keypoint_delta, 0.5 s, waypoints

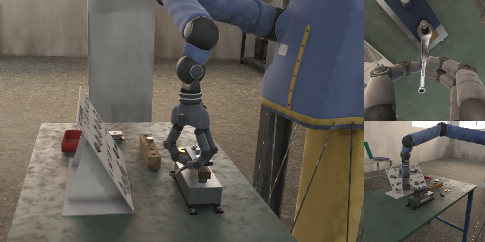R 45 463 1134, 4 100 -3, 85 -5 -52, 6, tips 0 -16 158, 15 13 161, -15 12 160. Base. Camera 604, 2 29 96, 100 -5 0

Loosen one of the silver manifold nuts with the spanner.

R509500506507500494499500505t500509495i500491495m500492496 B500500500
